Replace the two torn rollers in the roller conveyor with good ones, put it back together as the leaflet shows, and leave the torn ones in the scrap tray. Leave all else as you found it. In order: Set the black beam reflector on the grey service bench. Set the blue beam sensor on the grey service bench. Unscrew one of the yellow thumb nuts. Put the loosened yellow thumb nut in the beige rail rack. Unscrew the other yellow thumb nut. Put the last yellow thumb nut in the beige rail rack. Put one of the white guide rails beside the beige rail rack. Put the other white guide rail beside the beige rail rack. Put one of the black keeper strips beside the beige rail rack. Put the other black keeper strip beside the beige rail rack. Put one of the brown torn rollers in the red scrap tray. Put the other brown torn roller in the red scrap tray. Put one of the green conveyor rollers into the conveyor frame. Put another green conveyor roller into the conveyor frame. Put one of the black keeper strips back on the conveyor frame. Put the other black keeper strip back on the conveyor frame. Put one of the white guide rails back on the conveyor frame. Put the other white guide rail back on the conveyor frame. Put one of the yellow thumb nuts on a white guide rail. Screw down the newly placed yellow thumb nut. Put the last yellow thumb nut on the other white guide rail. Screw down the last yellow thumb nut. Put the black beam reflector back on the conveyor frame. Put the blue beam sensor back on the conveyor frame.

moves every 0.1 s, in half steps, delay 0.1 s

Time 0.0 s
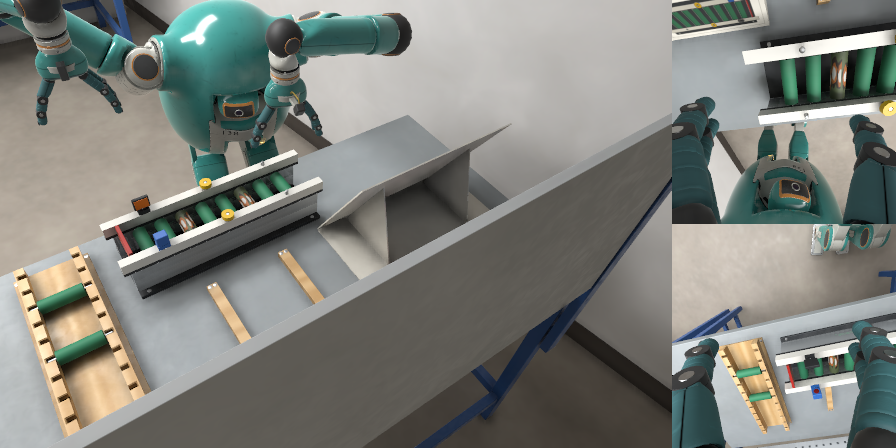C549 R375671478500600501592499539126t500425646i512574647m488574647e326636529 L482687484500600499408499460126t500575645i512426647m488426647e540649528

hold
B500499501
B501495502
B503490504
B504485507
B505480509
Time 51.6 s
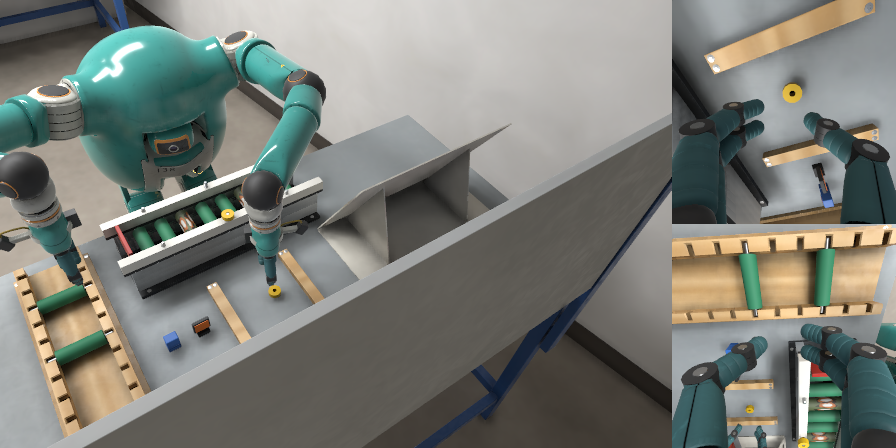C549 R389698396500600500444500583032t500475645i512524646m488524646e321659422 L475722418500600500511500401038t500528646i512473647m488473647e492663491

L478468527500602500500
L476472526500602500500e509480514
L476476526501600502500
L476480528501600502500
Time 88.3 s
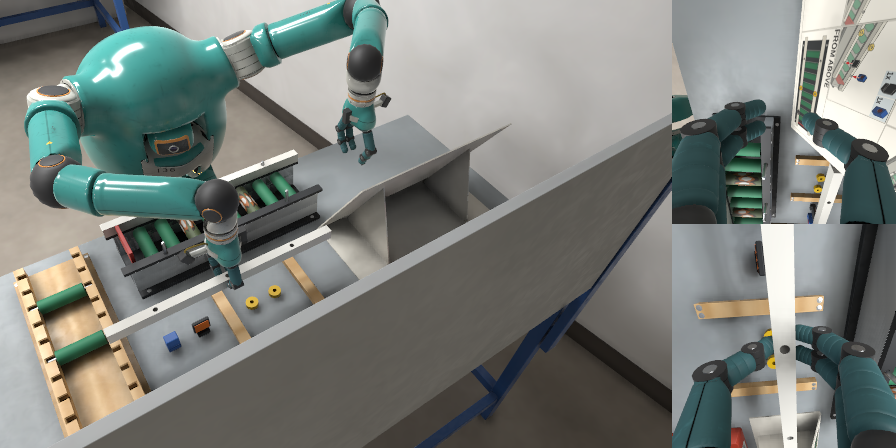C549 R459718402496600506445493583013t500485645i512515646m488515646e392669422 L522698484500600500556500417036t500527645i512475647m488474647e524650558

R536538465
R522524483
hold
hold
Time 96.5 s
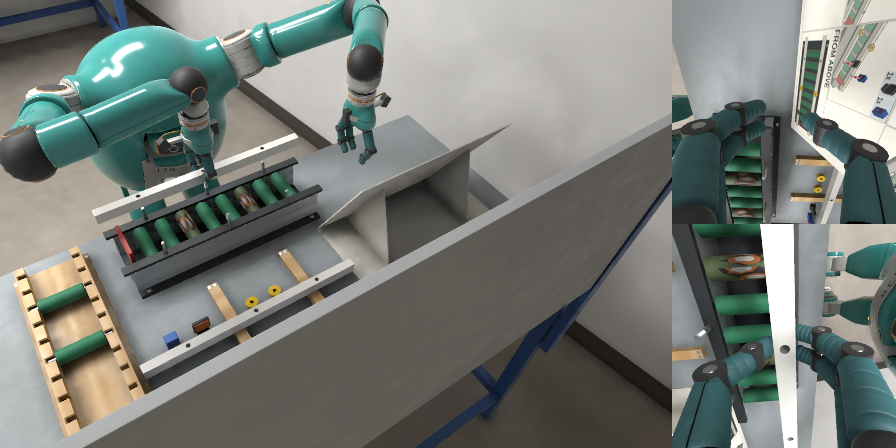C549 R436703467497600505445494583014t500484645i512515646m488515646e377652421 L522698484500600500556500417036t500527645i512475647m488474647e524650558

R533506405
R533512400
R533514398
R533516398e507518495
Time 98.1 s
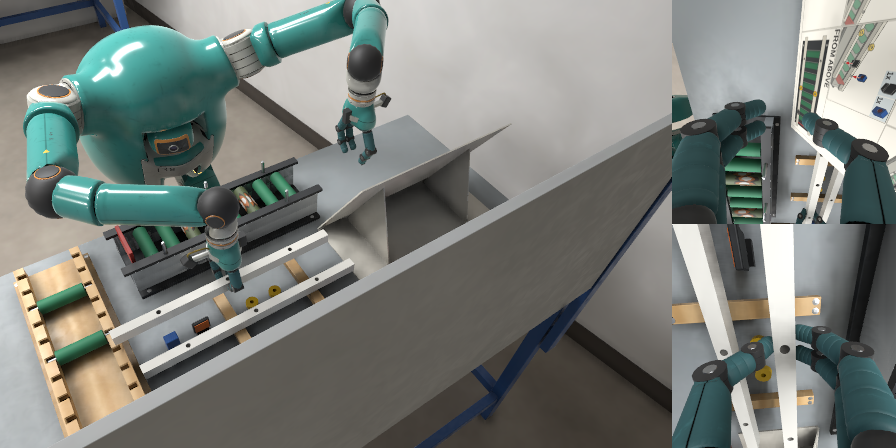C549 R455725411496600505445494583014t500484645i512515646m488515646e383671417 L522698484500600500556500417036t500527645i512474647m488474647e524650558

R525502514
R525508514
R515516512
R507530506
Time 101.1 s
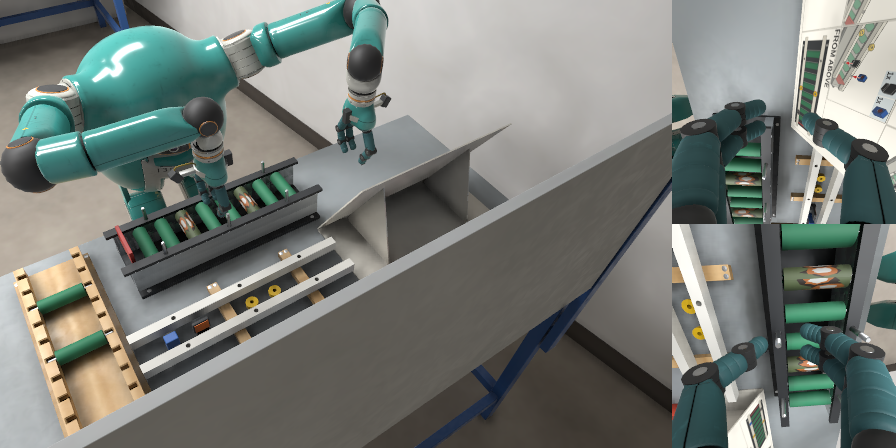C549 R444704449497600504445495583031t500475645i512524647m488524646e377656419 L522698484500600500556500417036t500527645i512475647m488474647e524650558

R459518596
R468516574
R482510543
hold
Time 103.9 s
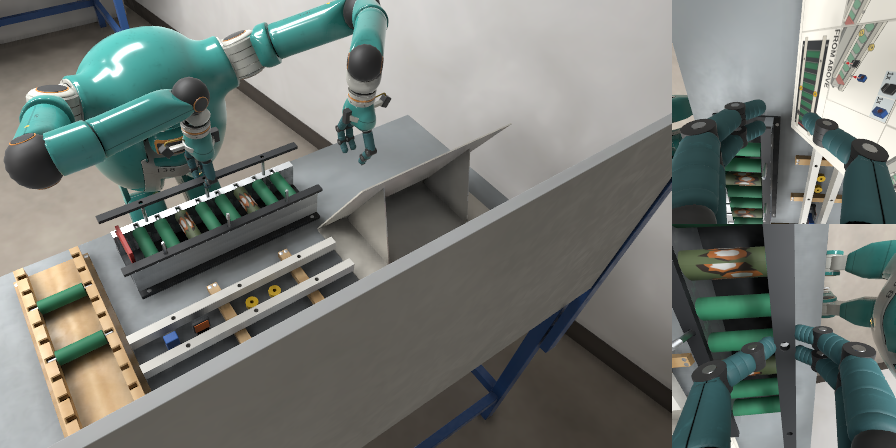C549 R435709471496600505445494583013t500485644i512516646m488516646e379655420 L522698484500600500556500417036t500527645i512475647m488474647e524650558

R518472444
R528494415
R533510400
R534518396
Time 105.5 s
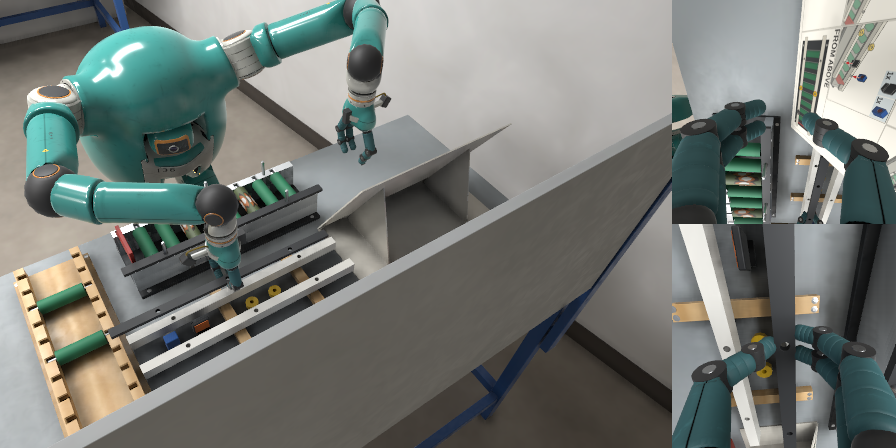C549 R455723411497600505445494583013t500485644i512516646m488516646e383670417 L522698484500600500556500417036t500527645i512475647m488474647e524650558

hold
R499520498
R499540498501500497500
R500544500
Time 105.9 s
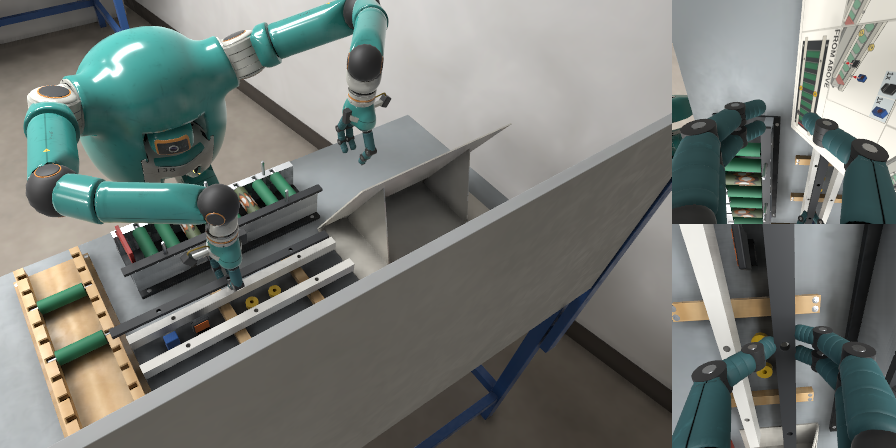C549 R455725411496600505445494583013t500485644i512516646m488516646e383671417 L522698484500600500556500417036t500527645i512475647m488474647e524650558

R500532500t500522489i500482493m500481492
R501518502t500508497i500494498m500493498
Rt500499500i500501500m500501500
R500502500t500498500i500502500m500502500
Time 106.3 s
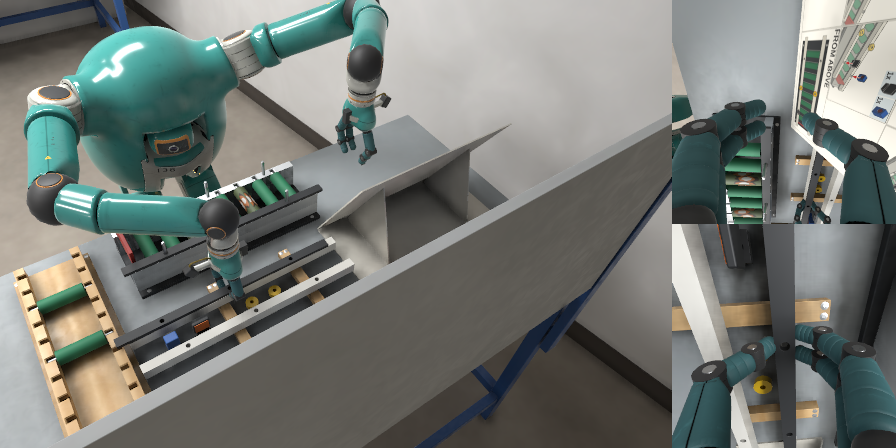C549 R455732411497600505445494583014t500485644i512516646m488516646e382674417 L522698484500600500556500417036t500527645i512474647m488474647e524650558

Rt500497500i500503500m500503500
Rt500497500i500504500m500504500
Rt500494500i500505500m500505500
hold
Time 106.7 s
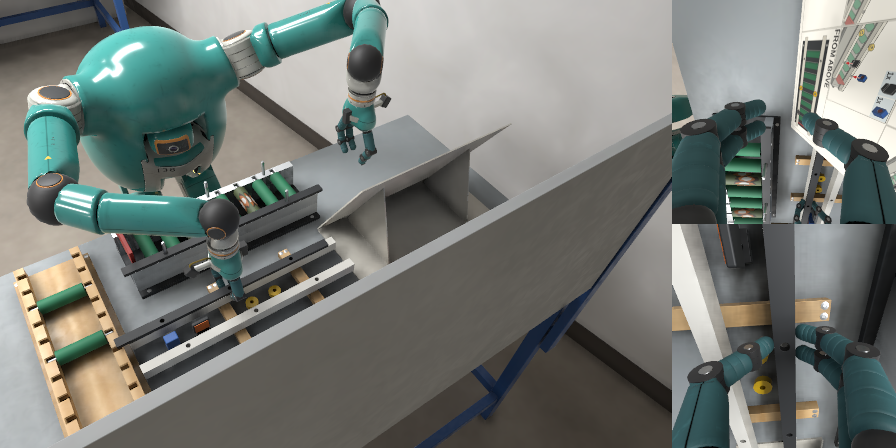C549 R455732411497600505445494583021t500481644i512519646m488519646e382674417 L522698484500600500556500417036t500527645i512475647m488474647e524650558

Rt500496501
Rm500502501
Ri500501501
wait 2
R500476500500498500500
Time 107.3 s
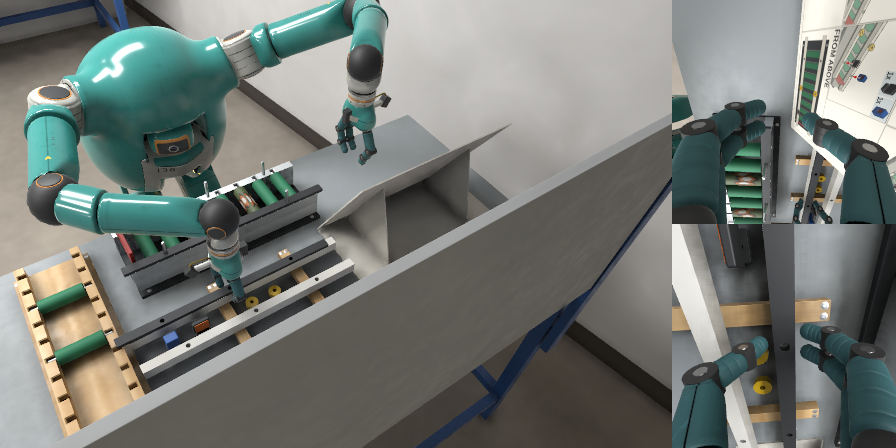C549 R455732411497600505445494583031t500475645i512524647m488524647e382674417 L522698484500600500556500417036t500527645i512475647m488474647e524650558

R499450503500490500500
R499428515499464498500
R497420527499436496500
R496432536499418496500
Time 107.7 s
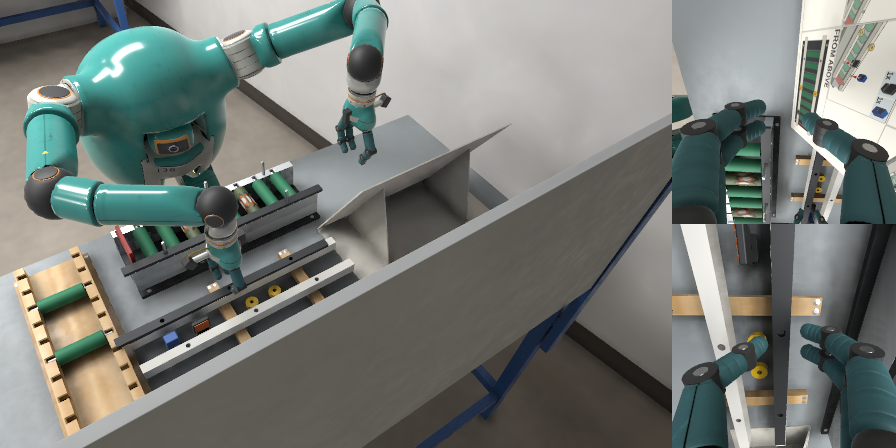C549 R455722412497600505435495575031t500475645i512524647m488524647e382670417 L522698484500600500556500417036t500527645i512475647m488474647e524650558

R496452540500408496500
R495468538500404496500
R495476538499402496500
R496482540497402497500
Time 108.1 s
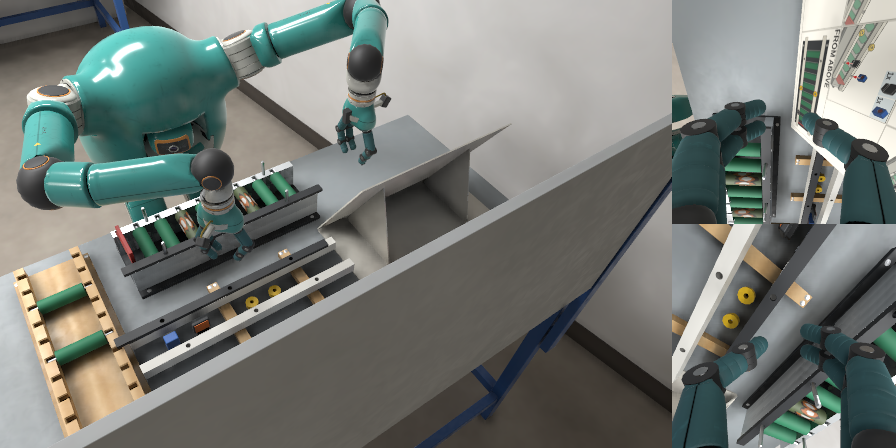C549 R454711420499600503402498518031t500475645i512524647m488524647e381665418 L522698484500600500556500417036t500527645i512475647m488474647e524650558

R496488540497402497500
R495492538497404499500
R495494538497404499500e503496501
R496496540497402499500
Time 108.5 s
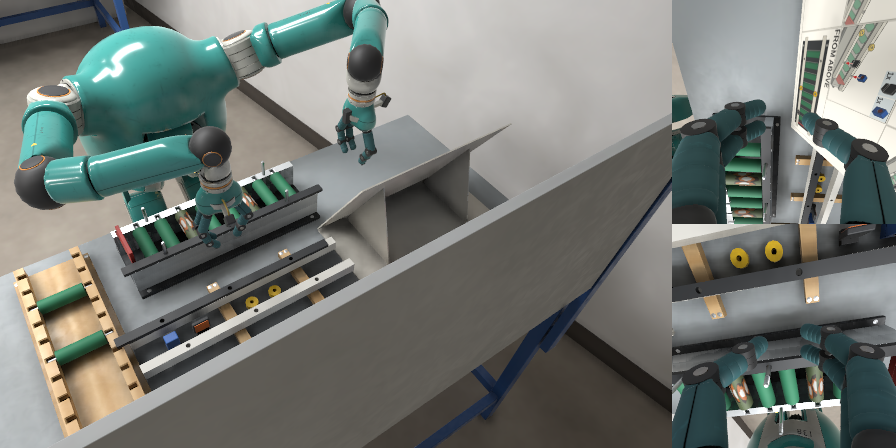C549 R453708429500600500415500447031t500475645i512524647m488524647e380665418 L522698484500600500556500417036t500527645i512474647m488474647e524650558

R496496540496402500500
R496500540496404501500
R496502540496404501500
R496502540496402501500e505498502
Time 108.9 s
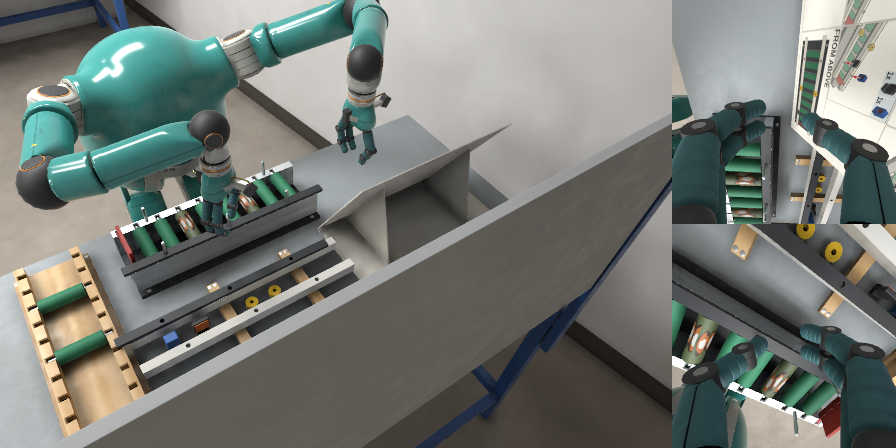C549 R452707438502600497483498402031t500475645i512524647m488524647e381666418 L522698484500600500556500417036t500527645i512475647m488474647e524650558

R495504538494406502500e502480506
R497504533494420502500e501486504
R496504525496436501500e505500502
R499504513499464503500
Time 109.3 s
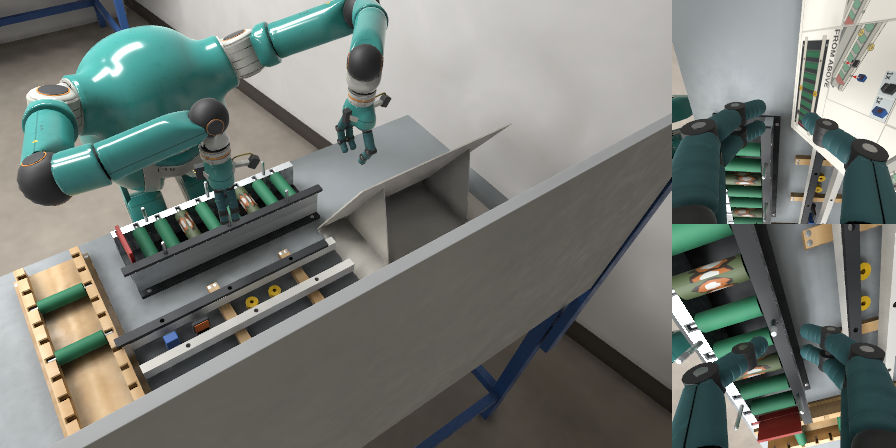C549 R451708445503600495541494409031t500475645i512524647m488524647e382664419 L522698484500600500556500417036t500527645i512475647m488474647e524650558

R500500504500488500500
hold
hold
R502526499
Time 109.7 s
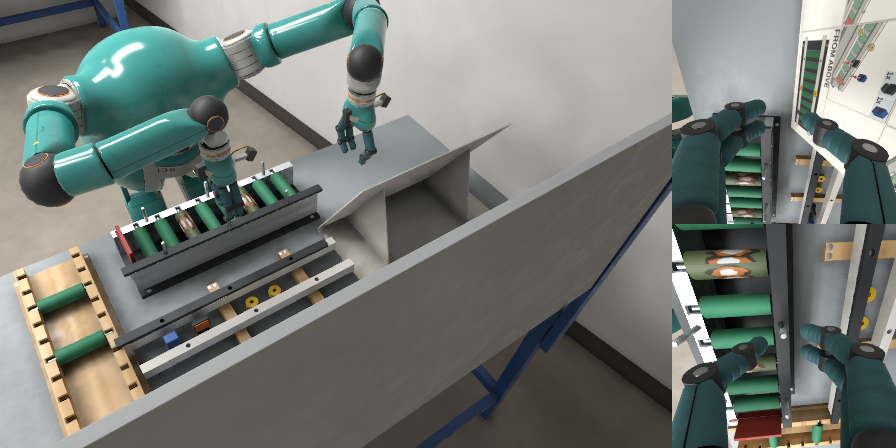C549 R451708447504600495556494417031t500475645i512524647m488524647e382664418 L522698484500600500556500417036t500527645i512475647m488474647e524650558

R502554499
R500564500
R498558501t500504500i500495500m500495500
R498540501t500505500i500494500m500494500
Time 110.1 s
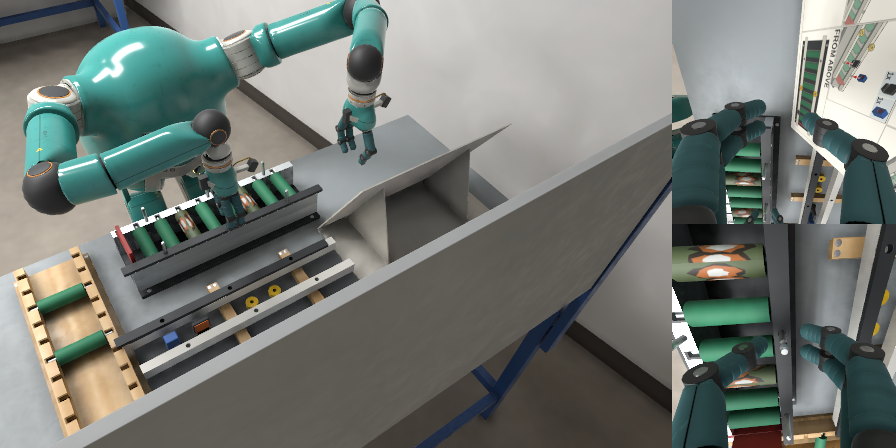C549 R451717447503600495555494417031t500475645i512524647m488524647e382669417 L522698484500600500556500417036t500527645i512474647m488474647e524650558

R500520500t500505500i500494500m500494500
Rt500505500i500494500m500494500
Rt500505500m500495500
Rt500503499i500496499m500496499
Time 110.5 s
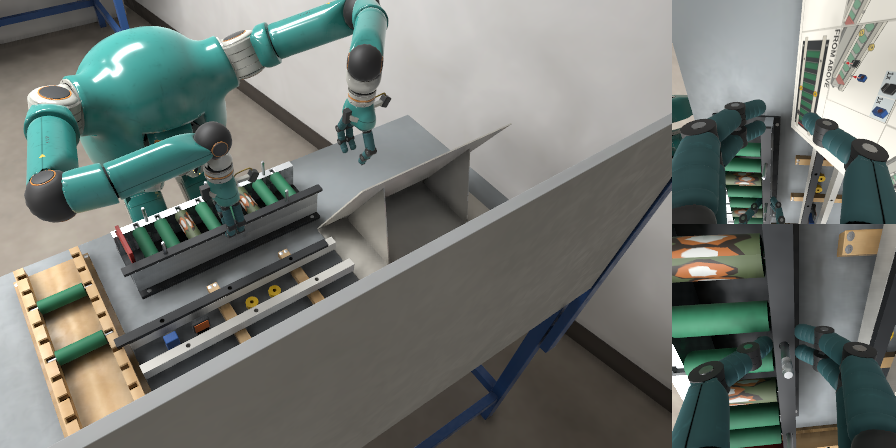C549 R451723447503600495555494417019t500481645i512517647m488518647e382673417 L522698484500600500556500417036t500527645i512475647m488474647e524650558

Rt500514494i500488495m500488495
Rt500524488i500480491m500481491
hold
R500496500t500524488i500480492m500481492
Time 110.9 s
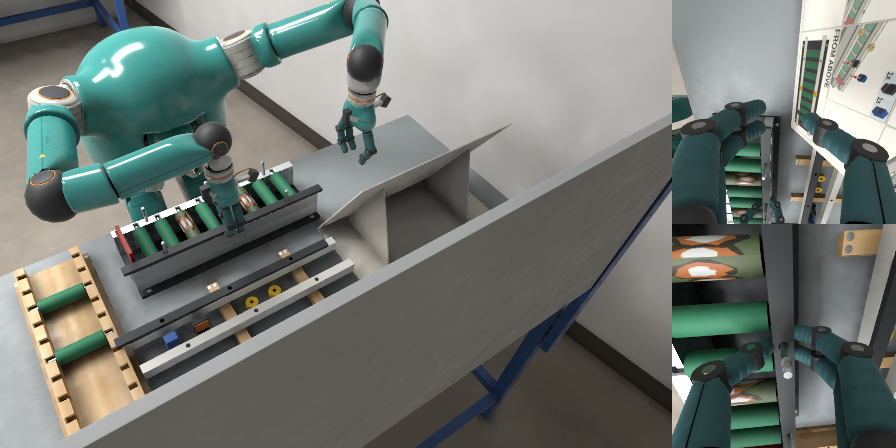C549 R451723447504600495555494417014t500484645i512515646m488515646e382673417 L522698484500600500556500417036t500527645i512475647m488474647e524650558

R500482500t500525487i500480491
R500464500i500479491m500480491
R500456500
R501454502
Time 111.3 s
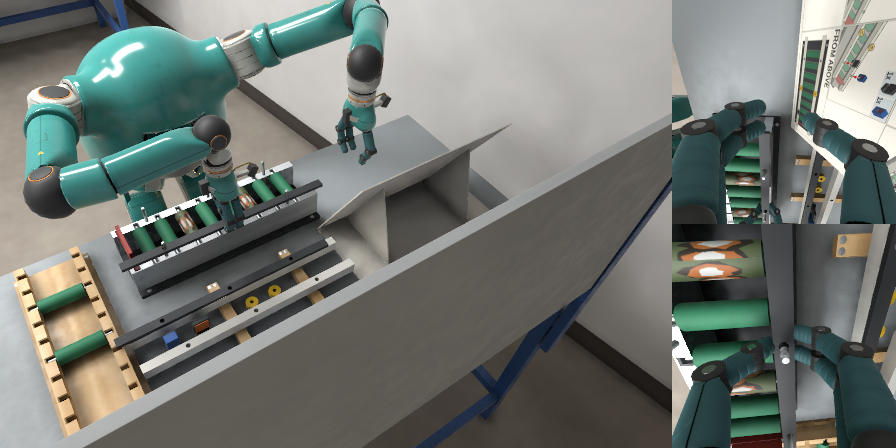C549 R451718447504600495555494417013t500484644i512515646m488515646e382671417 L522698484500600500556500417036t500527645i512475647m488474647e524650558

R500452500
R499452496
R489454481
R481458460
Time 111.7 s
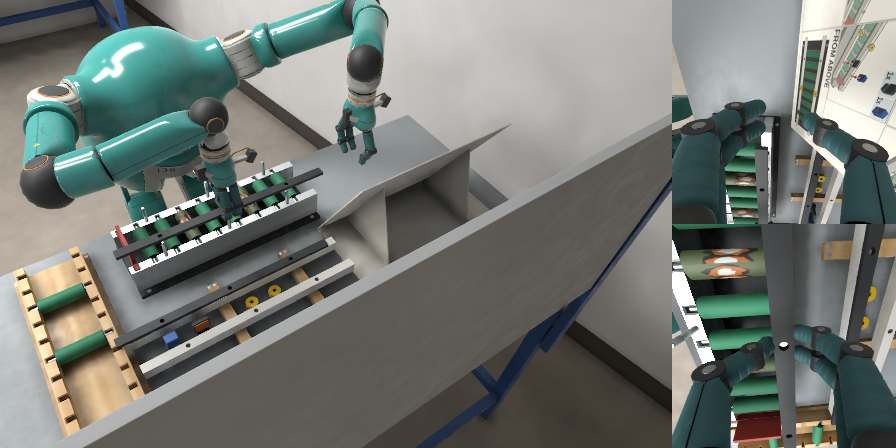C549 R450707446504600495555494417013t500484644i512515646m488515646e382665418 L522698484500600500556500417036t500527645i512475647m488474647e524650558

R484480429e464492490
R494504404e468504488
R507524393
R521534394
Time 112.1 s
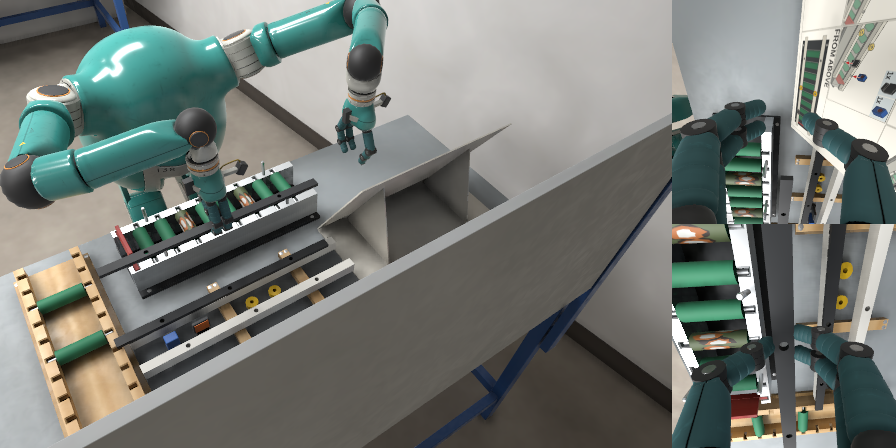C549 R448705429504600495555494417014t500484644i512515646m488515646e376664416 L522698484500600500556500417036t500527645i512475647m488474647e524650558

R533536400498500501500
R539540404
R548544410
R552546417
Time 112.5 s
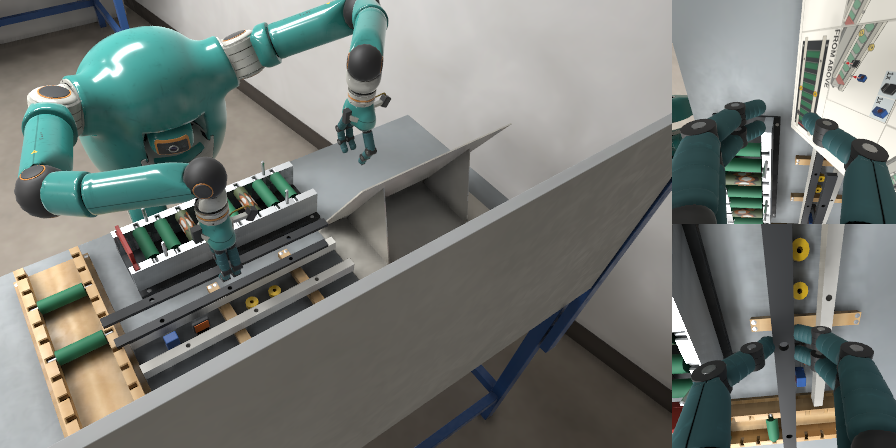C549 R455713408503600496555495417014t500484644i512515646m488515646e379669416 L522698484500600500556500417036t500527645i512475647m488474647e524650558

R548546440
R539542462
R523526483
hold
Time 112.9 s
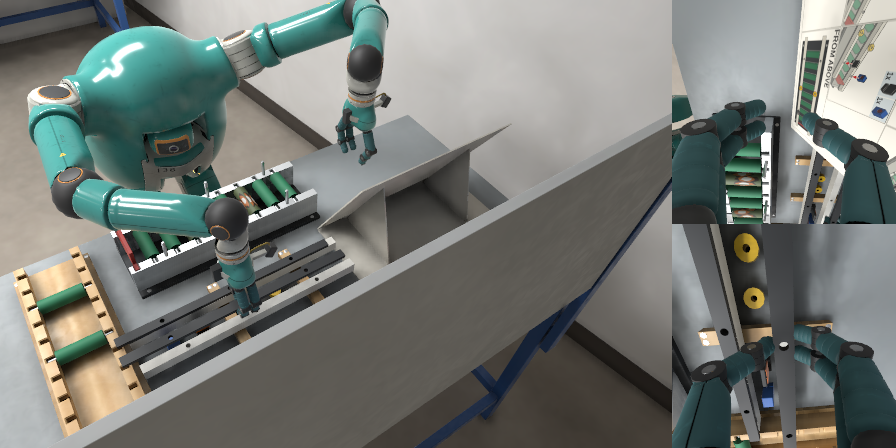C549 R465723396503600496555495417014t500484644i512515646m488515646e391674421 L522698484500600500556500417036t500527645i512474647m488474647e524650558

hold
R500498500
hold
R500502500
R500520500
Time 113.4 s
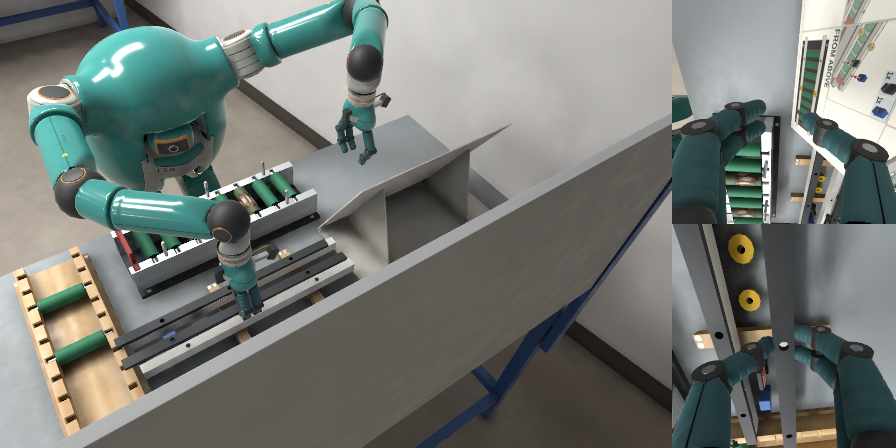C549 R465723395504600495555494417014t500484644i512515646m488515646e392675421 L522698484500600500556500417036t500527645i512475647m488474647e524650558

R500538500501500497500
R500542500
R500534500t500519491i500484493m500485494
R500518500t500507497i500494498m500495498
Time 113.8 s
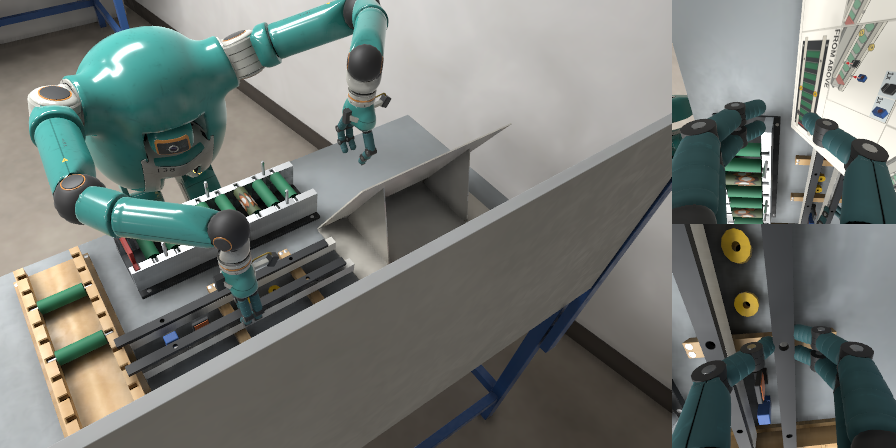C549 R465731395505600496555494417014t500484644i512515646m488515646e391679420 L522698484500600500556500417036t500527645i512474647m488474647e524650558

Rt500499500i500501500m500501500
R500502500t500498500i500502500m500502500
Rt500497500i500503500m500503500
Rt500496500i500504500m500504500
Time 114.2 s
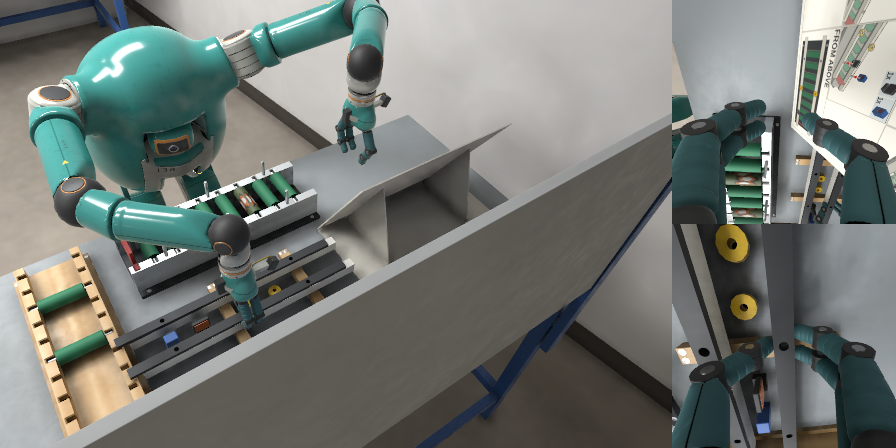C549 R465732395505600495555494417018t500482645i512517647m488517646e391680420 L522698484500600500556500417036t500527645i512475647m488474647e524650558

Rt500493500i500507500m500506500
Rt500495501
hold
Rm500502500
